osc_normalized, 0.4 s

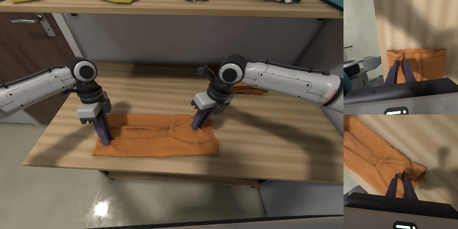R 466 -120 819, 1 22 -97, 40 -89 -20, 20. L 428 225 809, -31 0 -95, 95 3 -31, 20. Base. Head -3 52. Camera 146 -4 1295, 62 -3 -78, -5 -100 0

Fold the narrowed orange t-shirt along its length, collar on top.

[0.039, -0.080, 0.002, -0.023, 0.064, 0.001, 0.69, 0.059, 0.068, -0.005, -0.006, -0.106, 0.135, 0.69, 0.000, 0.000, 0.000, 0.000, 0.000]
